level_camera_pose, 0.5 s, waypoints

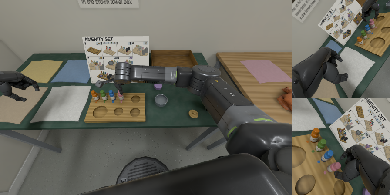R -154 490 424, 0 100 0, -50 0 86, 27, tips 15 18 124, 16 76 125, 6 43 74, -10 40 66, -21 39 59. L -495 371 297, 0 100 0, -38 0 -92, 27, tips 15 -18 124, 16 -76 125, 6 -43 74, -10 -40 66, -21 -39 60. Base. Head -12 52. Camera 593, 0 80 60, 100 -1 0
R462622356500600500450500586027t500500500i500500500m500500500r500500500l500500500 L376593324500600500462500408027t500500500i500500500m500500500r500500500l500500500 B500500500 E500500

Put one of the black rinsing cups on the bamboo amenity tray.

R473606358500600500452500588026m500500499
